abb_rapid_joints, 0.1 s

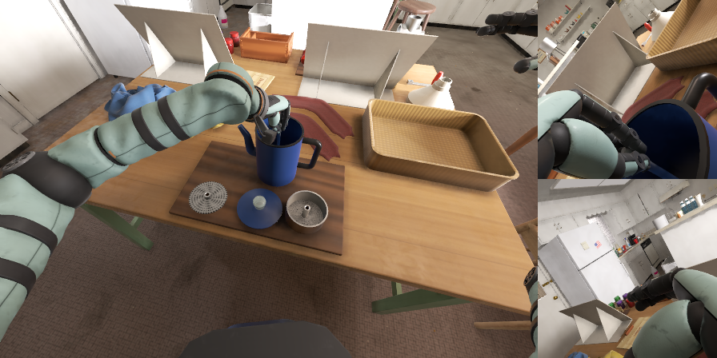R joints 31 54 44 122 -113 88 -134, 452 -326 1174, 27 94 -19, 96 -26 11, 81, tips 13 -10 103, 18 89 104, 3 90 105. L joints 85 32 -54 94 69 -72 54, 591 -76 943, 20 -16 -97, -69 68 -26, 0, tips 14 -34 105, 18 -45 105, 3 -47 105. Torso joints 165. Camera 195 -9 1269, 59 -7 -80, -9 -100 2
T_ROB_R: MoveAbsJ [31.2,53.9,44.4,121.5,-113.2,88.3,-133.5], vmax, fine, tool0;
T_ROB_R: g_MoveTo 80.6;
T_ROB_R: Set_thumb [12.6,-10.3,103.3];
T_ROB_R: Set_index [17.8,89.0,104.3];
T_ROB_R: Set_middle [3.4,89.6,105.3];
T_ROB_L: MoveAbsJ [85.1,31.6,-54.0,93.6,68.9,-71.7,53.6], vmax, fine, tool0;
T_ROB_L: g_MoveTo 0.0;
T_ROB_L: Set_thumb [14.0,-34.0,104.7];
T_ROB_L: Set_index [18.2,-45.3,105.3];
T_ROB_L: Set_middle [3.4,-46.8,105.1];
Set_torso [164.9];

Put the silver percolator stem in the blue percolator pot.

T_ROB_R: MoveAbsJ [31.2,53.9,44.3,121.4,-113.2,88.2,-133.6], vmax, fine, tool0;
T_ROB_L: MoveAbsJ [84.9,31.6,-54.1,93.5,68.6,-71.5,53.5], vmax, fine, tool0;
T_ROB_L: Set_thumb [13.0,-36.1,103.1];
T_ROB_L: Set_index [17.6,-44.9,105.0];
T_ROB_L: Set_middle [3.4,-46.3,104.6];
